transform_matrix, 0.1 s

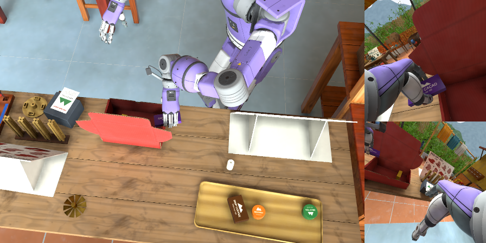R 430 -294 1007, 9 3 -100, 94 33 9, 96, tips 15 -12 123, 21 104 125, 4 106 125, -12 106 121. L 491 122 920, 16 2 -99, -52 -85 -10, 42, tips 14 -19 124, 21 -75 126, 4 -76 125, -13 -76 121. Base. Camera 855 716 2142, -29 -39 -88, -78 62 -2
right matrix: -0.329 0.940 0.088 0.430 0.944 0.328 0.027 -0.294 -0.003 0.092 -0.996 1.007; gripper: 0.096; thumb: 0.015 -0.012 0.123; index: 0.021 0.104 0.125; middle: 0.004 0.106 0.125; ring: -0.012 0.106 0.121
left matrix: 0.841 -0.517 0.162 0.491 -0.526 -0.850 0.020 0.122 0.127 -0.102 -0.987 0.920; gripper: 0.042; thumb: 0.014 -0.019 0.124; index: 0.021 -0.075 0.126; middle: 0.004 -0.076 0.125; ring: -0.013 -0.076 0.121
base: 0.000 0.000 0.000

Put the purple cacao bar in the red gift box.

right matrix: -0.329 0.940 0.089 0.430 0.944 0.328 0.029 -0.294 -0.002 0.093 -0.996 1.007; index: 0.021 0.106 0.125; middle: 0.004 0.107 0.125; ring: -0.012 0.107 0.121
left matrix: 0.739 -0.641 0.206 0.531 -0.649 -0.760 -0.036 0.075 0.180 -0.107 -0.978 0.908; gripper: 0.028; thumb: 0.016 -0.048 0.116; index: 0.020 -0.057 0.122; middle: 0.004 -0.067 0.123; ring: -0.012 -0.072 0.121
